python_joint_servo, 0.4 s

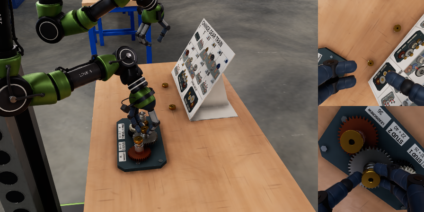R joints -36 -17 108 -39 -83 -100, 353 -110 82, 0 0 -100, -74 67 0, 18, tips 0 -21 144, 12 12 145, -12 17 147. L joints -11 -10 131 -26 -89 -145, 418 202 252, 0 0 -100, 85 52 0, 38, tips 0 28 130, 12 -27 130, -12 -27 131. Torso joints 845. Base. Camera 328 -951 698, 8 84 -53, 99 -10 -2
right.servo_j([-0.626, -0.293, 1.881, -0.685, -1.450, -1.744])
right.gripper.move(0.018)
right.move_thumb(0.000, -0.021, 0.144)
right.move_index(0.012, 0.012, 0.145)
right.move_middle(-0.012, 0.017, 0.147)
left.servo_j([-0.196, -0.181, 2.294, -0.449, -1.559, -2.523])
left.gripper.move(0.038)
left.move_thumb(0.000, 0.028, 0.130)
left.move_index(0.012, -0.027, 0.130)
left.move_middle(-0.012, -0.027, 0.131)
torso.move(0.845)
base.move(0.000, 0.000, 0.000)

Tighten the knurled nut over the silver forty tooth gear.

right.servo_j([-0.604, -0.154, 1.762, -0.649, -1.905, -1.212])
right.gripper.move(0.001)
right.move_thumb(0.000, -0.010, 0.141)
right.move_index(0.012, 0.009, 0.144)
right.move_middle(-0.012, 0.004, 0.142)
left.servo_j([-0.194, -0.179, 2.291, -0.448, -1.559, -2.524])
left.gripper.move(0.037)
